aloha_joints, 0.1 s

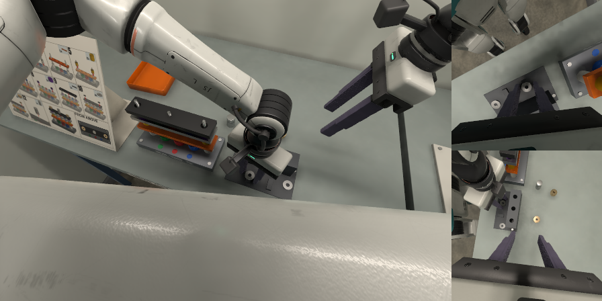R joints 111 61 -106 119 -75 74 -20, 410 -205 179, 7 25 -97, 97 -26 0, 62. L joints 100 -2 -118 104 -87 61 69, 322 -46 24, 1 0 -100, 55 84 0, 37. Torso joints 409. Base. Head 5 62. Camera 134 6 508, 47 4 -88, 9 -100 0
[1.748, -0.027, -2.053, 1.818, -1.510, 1.058, 1.207, 0.29, 1.940, 1.072, -1.847, 2.068, -1.308, 1.288, -0.353, 0.48, 0.409, 0.000, 0.000, 0.000, 0.087, 1.083]

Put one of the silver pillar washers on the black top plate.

[1.748, -0.027, -2.054, 1.818, -1.511, 1.058, 1.207, 0.13, 1.940, 1.072, -1.847, 2.068, -1.308, 1.288, -0.353, 0.48, 0.409, 0.000, 0.000, 0.000, 0.087, 1.083]
